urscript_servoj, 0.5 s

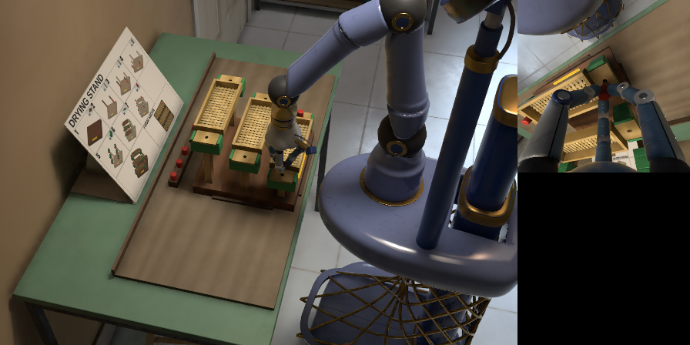R joints 0 3 14 139 -6 39 -19, 333 53 161, 0 -5 -100, 80 60 -3, 13, tips 0 -14 146, 13 7 146, -13 7 147. Torso joints 529. Base. Camera -33 1188 1420, 24 -63 -74, -93 -36 0
servoj([0.0070, 0.0453, 0.2511, 2.4334, -0.1034, 0.6752, -0.3256])
rq_move(232)
set_thumb([0.000, -0.014, 0.146])
set_index([0.013, 0.007, 0.146])
set_middle([-0.013, 0.007, 0.147])
set_torso([0.529])
set_base([0.000, 0.000, 0.0000])

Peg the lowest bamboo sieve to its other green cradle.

servoj([0.0149, 0.0655, 0.2450, 2.4553, -0.0849, 0.6210, -0.3512])
rq_move(255)
set_thumb([0.000, -0.006, 0.143])
set_index([0.002, 0.001, 0.140])
set_middle([-0.002, 0.002, 0.141])
set_base([0.000, 0.000, 0.0001])
